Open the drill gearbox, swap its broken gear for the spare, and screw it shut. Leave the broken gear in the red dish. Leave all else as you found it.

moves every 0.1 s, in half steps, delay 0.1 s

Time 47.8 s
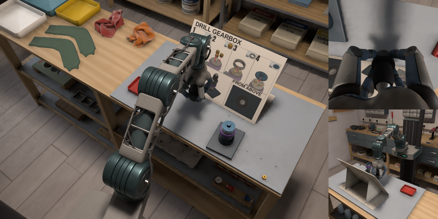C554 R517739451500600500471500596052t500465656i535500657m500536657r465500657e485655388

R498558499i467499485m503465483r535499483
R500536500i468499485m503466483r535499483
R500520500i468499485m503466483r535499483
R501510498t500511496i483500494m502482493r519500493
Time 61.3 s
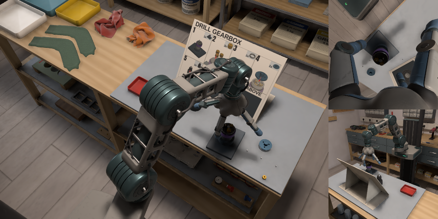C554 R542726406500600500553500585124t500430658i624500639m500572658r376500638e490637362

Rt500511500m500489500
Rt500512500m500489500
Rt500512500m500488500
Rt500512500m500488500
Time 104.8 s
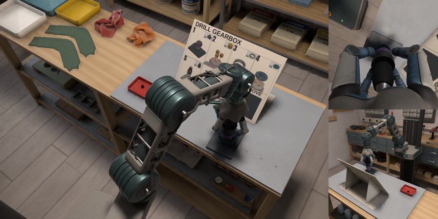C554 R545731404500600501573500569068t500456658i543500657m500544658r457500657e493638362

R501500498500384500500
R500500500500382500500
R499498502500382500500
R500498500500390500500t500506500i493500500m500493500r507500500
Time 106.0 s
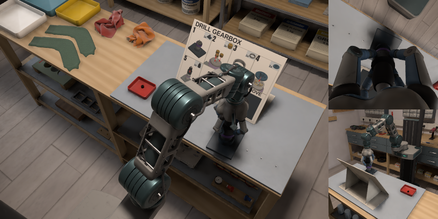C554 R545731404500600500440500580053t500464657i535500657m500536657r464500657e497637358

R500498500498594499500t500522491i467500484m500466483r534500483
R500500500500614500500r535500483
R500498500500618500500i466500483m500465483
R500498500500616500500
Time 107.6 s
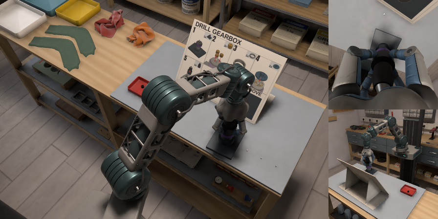C554 R545731404500600500545500411053t500464657i535500657m500535657r464500657e491640364

R500498500500616500500
R499498502500616500500
R499498502500612500500t500516494i475500489m500475489r526500489
R499498502500588500500t500505499i493500498m500492498r508500498
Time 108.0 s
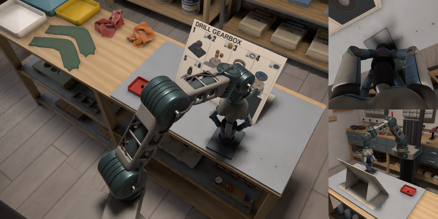C554 R545731404500600500461500408053t500464657i535500657m500536657r464500657e490641365

R499498502500560500500t500499500i501500500m500501500r499500500
R500500500501530498500t500497500i503500500m500503500r497500500
R500500500t500495500i505500500m500505500r495500500
Rt500494500i505500500m500505500r495500500
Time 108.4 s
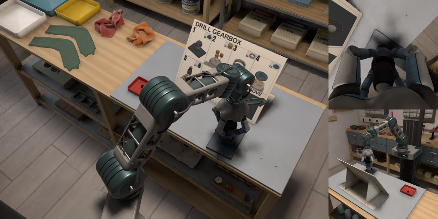C554 R545731404500600500430501429059t500461657i538500657m500539657r461500658e489642365

Rt500496500i504500500
Rt500499500
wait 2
R501502498
hold
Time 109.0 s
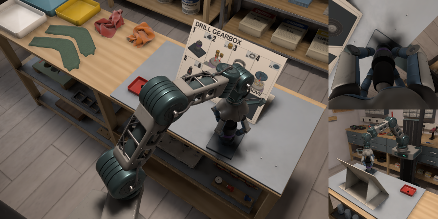C554 R545731404500600500430501429067t500457657i543500657m500543658r457500658e489642365

hold
hold
R500500500500452500500
R500500500500404500500
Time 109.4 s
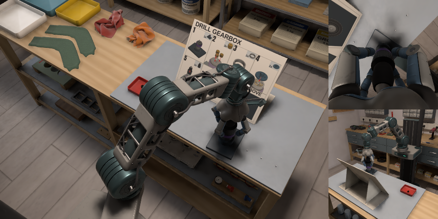C554 R545731404500600500433501426067t500457657i543500657m500543658r457500658e489642365

R500500500500384500500
R500498500500382500500
R500498500500382500500
R500500500500384500500
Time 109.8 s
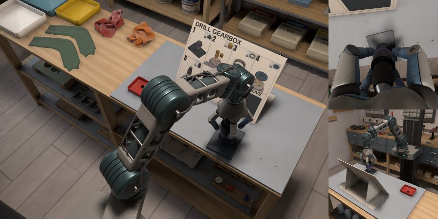C554 R545731404500600500512500401067t500457657i543500657m500543658r457500658e490640364

R500500500500384500500e503500499
R498500499500384500500
R498500499500384500500
R500500500499382502500
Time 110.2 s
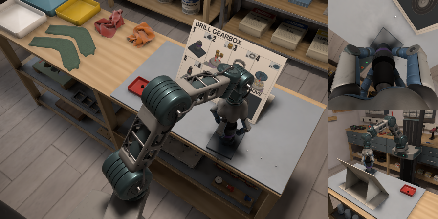C554 R545731404500600501584500446067t500457657i543500657m500543658r457500658e491640364

R502500501499382502500
R500500500500384500500
R500500500500384500500
R500498500500384500500
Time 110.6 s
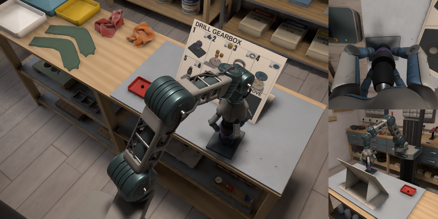C554 R545731404500600500595500530067t500457657i543500657m500543658r457500658e493639363

R500500500500384500500
R500500500500384500500
R500500500499384502500
R500500500499382502500
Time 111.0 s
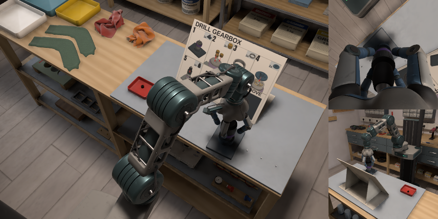C554 R545731404500600500539500592067t500457657i543500657m500543658r457500658e494638361

R500500500500382500500
R500500500500388500500t500505500i494500500m500495500r505500500e503498495
R500500500500410500500t500510500i490500500
R500500500500438500500t500504500i495500500m500495500r505500500
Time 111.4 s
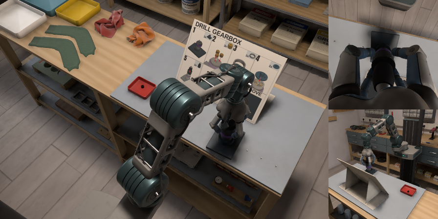C554 R545731404500600500457500590062t500460657i540500657m500541658r459500658e496637359

R500500500500468500500t500501500i495500500m500495500r505500500
R500500500t500498500i501500500m500495500r505500500
Rt500504499i493500498m500493498r506500498
Rt500514495i479500492m500480492r520500492
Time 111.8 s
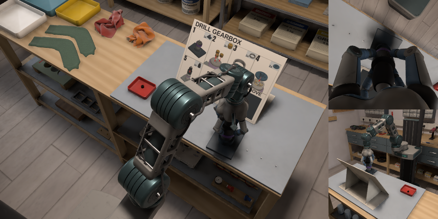C554 R545731404500600500439500579056t500462657i537500658m500537658r463500658e497637359

R500500500500508500500t500522491i467500485m500468485r532500485
R500498500500548500500t500523491i465500483m500465483r535500483
R500498500500592500500t500522491
R500498500500614500500
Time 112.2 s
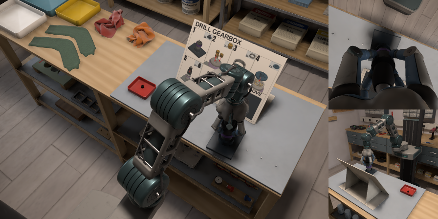C554 R545731404500600500460500592052t500465656i535500657m500535657r465500657e497637359

R500498500500618500500
R500498500500618500500m500466483
R500498500500616500500
R501498498500616500500
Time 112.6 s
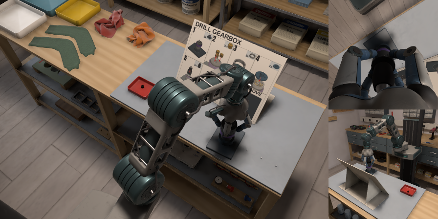C554 R545732404500600500545500590052t500465656i535500657m500535657r465500657e495638361

R501498498498618499500
R501498498498618499500
R501498498500616500500t500521492m500467484r533501484
R501498498500616500500
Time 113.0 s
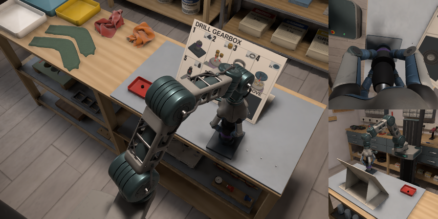C554 R545732404500600500597500523052t500465656i535500657m500535657r465500657e493639362

R501498498500618500500
R501498498500618500500
R501498498500618500500
R501498498498616499500
